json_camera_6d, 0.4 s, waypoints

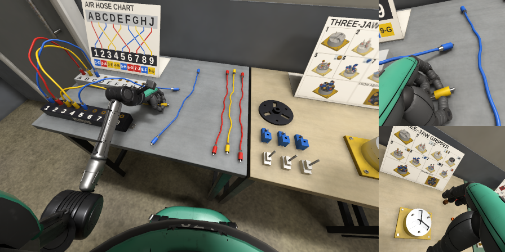R 520 -78 110, 1 57 82, 58 -68 46, 96, tips 15 -12 123, 21 106 124, 4 106 125, -13 107 122, -28 104 102. L -110 -87 643, 47 52 71, -3 82 -57, 4, tips 17 -33 106, 18 -59 109, 6 -45 63, -10 -42 56, -22 -41 51. Base. Head 5 48. Camera 473, -1 -57 -82
{"right": {"position": [0.520, -0.078, 0.110], "rotation": [-0.817, -0.470, 0.335, 0.576, -0.675, 0.460], "gripper": 0.096, "thumb": [0.015, -0.012, 0.123], "index": [0.021, 0.106, 0.124], "middle": [0.004, 0.106, 0.125], "ring": [-0.013, 0.107, 0.122], "little": [-0.028, 0.104, 0.102]}, "left": {"position": [-0.110, -0.087, 0.643], "rotation": [0.882, -0.248, -0.400, -0.029, 0.818, -0.574], "gripper": 0.004, "thumb": [0.017, -0.033, 0.106], "index": [0.018, -0.059, 0.109], "middle": [0.006, -0.045, 0.063], "ring": [-0.010, -0.042, 0.056], "little": [-0.022, -0.041, 0.051]}, "base": [0.000, 0.000, 0.000], "head": [0.083, 0.842]}

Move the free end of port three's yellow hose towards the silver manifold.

{"right": {"position": [0.520, -0.077, 0.110], "rotation": [-0.817, -0.470, 0.335, 0.576, -0.675, 0.460], "gripper": 0.096, "thumb": [0.015, -0.012, 0.123], "index": [0.021, 0.106, 0.124], "middle": [0.004, 0.106, 0.125], "ring": [-0.013, 0.107, 0.122], "little": [-0.028, 0.104, 0.102]}, "left": {"position": [-0.110, -0.087, 0.643], "rotation": [0.882, -0.248, -0.400, -0.030, 0.819, -0.574], "gripper": 0.016, "thumb": [0.016, -0.024, 0.106], "index": [0.017, -0.069, 0.107], "middle": [0.006, -0.044, 0.069], "ring": [-0.010, -0.040, 0.060], "little": [-0.021, -0.040, 0.055]}, "base": [0.000, 0.000, 0.000], "head": [0.083, 0.840]}
